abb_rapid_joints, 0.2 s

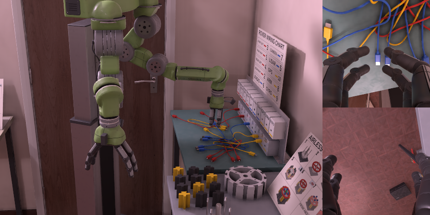R joints 63 5 75 38 106 164 39, 296 -618 265, 0 0 -100, 100 7 0, 126, tips 18 -74 147, 18 74 147, -18 74 147, -18 -74 147. L joints 8 -40 96 35 36 -111 125, 432 247 91, -1 0 -100, 11 -99 0, 23, tips 18 20 147, 18 -19 147, -18 -19 147, -18 19 147. Torso joints 821. Base. Camera 847 -1629 918, -33 87 -37, 93 36 1
T_ROB_R: MoveAbsJ [62.8,4.6,75.4,38.1,105.5,164.2,38.6], vmax, fine, tool0;
T_ROB_R: g_MoveTo 126.1;
T_ROB_R: Set_thumb [18.4,-73.8,146.7];
T_ROB_R: Set_index [18.4,73.7,146.7];
T_ROB_R: Set_middle [-18.4,73.7,146.7];
T_ROB_R: Set_ring [-18.4,-73.7,146.7];
T_ROB_L: MoveAbsJ [8.1,-40.4,96.4,34.8,36.1,-111.1,124.5], vmax, fine, tool0;
T_ROB_L: g_MoveTo 22.8;
T_ROB_L: Set_thumb [18.0,19.7,146.7];
T_ROB_L: Set_index [18.4,-19.1,146.9];
T_ROB_L: Set_middle [-18.4,-19.0,146.8];
T_ROB_L: Set_ring [-18.4,19.0,146.7];
Set_torso [820.9];
Set_base [0.0,0.0,0.0];

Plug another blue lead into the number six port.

T_ROB_L: MoveAbsJ [8.6,-41.3,95.2,34.7,34.6,-108.2,128.8], vmax, fine, tool0;
T_ROB_L: g_MoveTo 22.9;
T_ROB_L: Set_thumb [18.0,19.8,146.7];
T_ROB_L: Set_index [18.4,-19.2,146.9];
T_ROB_L: Set_middle [-18.4,-18.7,146.5];
T_ROB_L: Set_ring [-18.4,18.9,146.5];
Set_base [0.1,0.1,0.0];
